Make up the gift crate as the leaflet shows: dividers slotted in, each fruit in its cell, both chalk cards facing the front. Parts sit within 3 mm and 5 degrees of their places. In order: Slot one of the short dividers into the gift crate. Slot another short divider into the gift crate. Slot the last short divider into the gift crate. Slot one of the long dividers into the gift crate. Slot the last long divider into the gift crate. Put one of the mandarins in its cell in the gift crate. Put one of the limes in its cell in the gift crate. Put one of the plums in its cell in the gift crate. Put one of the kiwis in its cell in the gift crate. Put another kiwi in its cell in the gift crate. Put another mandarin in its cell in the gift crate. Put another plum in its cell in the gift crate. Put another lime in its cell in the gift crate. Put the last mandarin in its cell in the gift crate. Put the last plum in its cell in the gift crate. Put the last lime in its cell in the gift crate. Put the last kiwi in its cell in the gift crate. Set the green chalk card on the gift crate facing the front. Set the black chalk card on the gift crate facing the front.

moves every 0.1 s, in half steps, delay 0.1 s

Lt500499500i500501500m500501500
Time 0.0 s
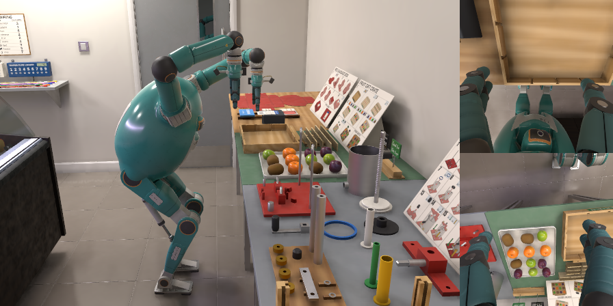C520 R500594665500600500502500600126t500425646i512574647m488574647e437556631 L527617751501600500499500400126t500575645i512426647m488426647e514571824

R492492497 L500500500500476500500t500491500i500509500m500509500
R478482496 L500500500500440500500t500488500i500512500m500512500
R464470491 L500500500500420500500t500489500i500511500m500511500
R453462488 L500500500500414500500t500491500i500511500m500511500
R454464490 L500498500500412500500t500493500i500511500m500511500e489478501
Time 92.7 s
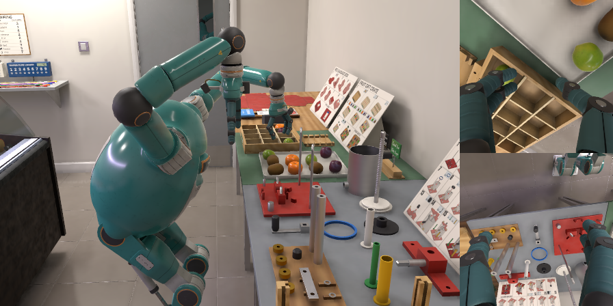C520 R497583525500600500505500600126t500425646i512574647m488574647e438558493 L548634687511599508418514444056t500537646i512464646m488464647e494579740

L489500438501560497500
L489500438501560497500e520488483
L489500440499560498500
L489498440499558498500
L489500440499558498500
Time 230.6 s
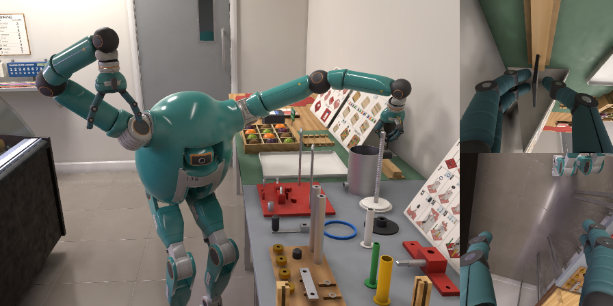C520 R409583557500600500588500548126t500425646i512574647m488574647e351559591 L650629650503590543400503501016t500517646i512485646m488484647e583576662

hold
Lt500495500i500505500m500506500
hold
Lt500495500m500506500
Lt500495500i500505500m500506500
Lt500495500i500505500m500506500
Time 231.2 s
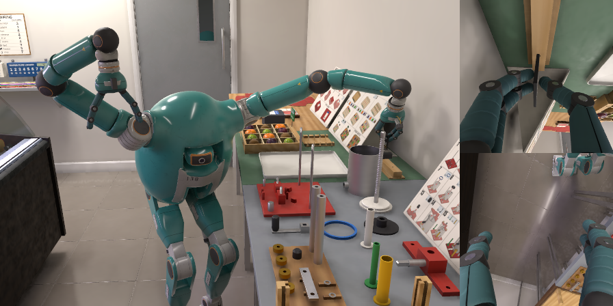C520 R409583557500600500588500548126t500425646i512574647m488574647e351559591 L650629650503590543400503501006t500512646i512489647m488490647e583576662

Lt500495500i500505500m500506500
Lt500495498i500503499m500505498
Lt500482490i500513493m500514492
Lt500471481i500522487m500523486
Lt500468477i500525485m500526484
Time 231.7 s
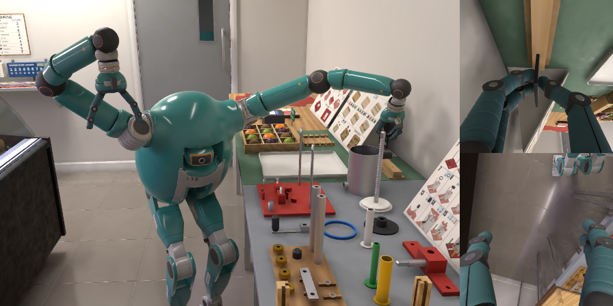C520 R409583557500600500588500548126t500425646i512574647m488574647e351559591 L650629650503590543400503501000t500509645i512492646m488493647e583576662

L500492500t500469479i500525486
L500474500m500526485
L497458499
L488450499
L476452497501504502500
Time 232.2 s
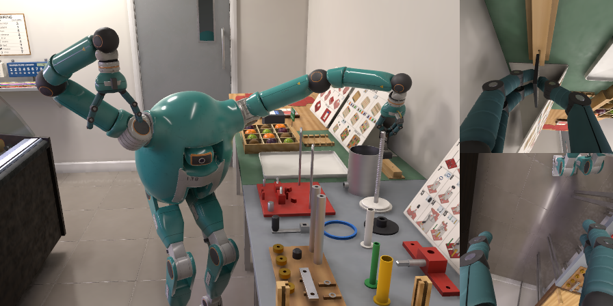C520 R409583557500600500588500548126t500425646i512574647m488574647e351559591 L649622650503590543400503501000t500508645i512492646m488493647e582575662

L461464493500510500500e490462550
L452474491501516497500e489464571
L447480489501522497500
L441484486501526497500
L445488485499524498500
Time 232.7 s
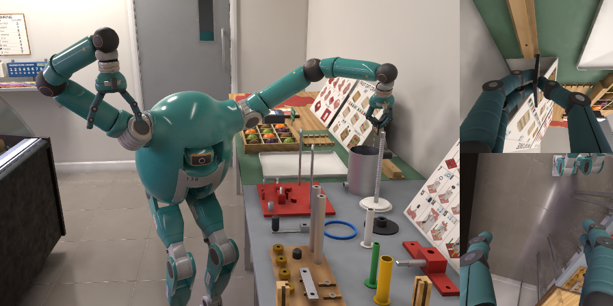C520 R409583557500600500588500548126t500425646i512574647m488574647e351559591 L637614648511590542401505516000t500508645i512492646m488493647e579566676

L459492490499518498500e491490536
L477496494500510500500e489486514
Le492490502
L498500501
hold
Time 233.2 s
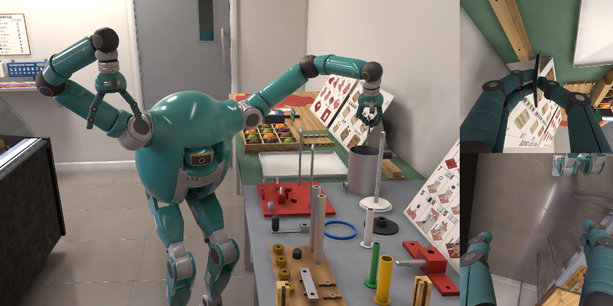C520 R409583557500600500588500548126t500425646i512574647m488574647e351559591 L630612647518590540404507527000t500508645i512492646m488493647e577564684

hold
B500499501
B500496504
B500492508
B501488512
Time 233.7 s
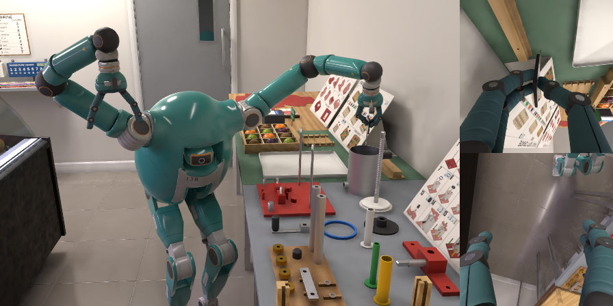C520 R409583556500600500587500549126t500425646i512574647m488574647e350559588 L629612648517590541404506526000t500508645i512492646m488493647e576564685

B502484516
B502480520
B502477523
B502475526
B503472529
